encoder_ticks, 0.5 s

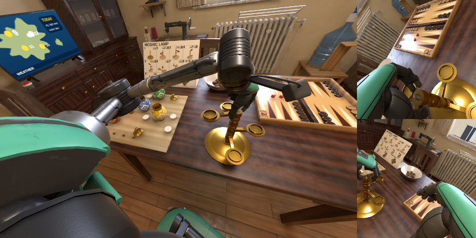R joints 83 64 -40 96 112 -80 -4, 512 -229 346, -10 37 -92, 73 66 19, 96, tips 15 -12 123, 21 106 124, 4 106 125, -13 107 122, -28 104 102. L joints 80 42 -59 126 51 -97 54, 478 83 198, 1 9 -100, -97 24 1, 39, tips 15 -19 124, 24 -73 125, 6 -72 125, -10 -41 61, -21 -39 56. Torso joints 190. Base. Head 35 37. Camera 153 50 477, 52 46 -72, 57 -81 -11
2990,2781,1598,3145,3325,1138,2007,96,15,-12,123,21,106,124,4,106,125,-13,107,122,-28,104,102,2960,2525,1372,3477,2630,939,2662,39,15,-19,124,24,-73,125,6,-72,125,-10,-41,61,-21,-39,56,190,0,0,2048,2452,2470

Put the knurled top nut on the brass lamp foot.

2989,2781,1597,3146,3325,1138,2008,96,15,-12,123,21,106,124,4,106,125,-13,107,122,-28,104,102,2990,2546,1398,3480,2680,917,2663,37,15,-21,124,24,-72,125,6,-73,124,-10,-40,66,-22,-39,59,190,0,0,2048,2451,2470
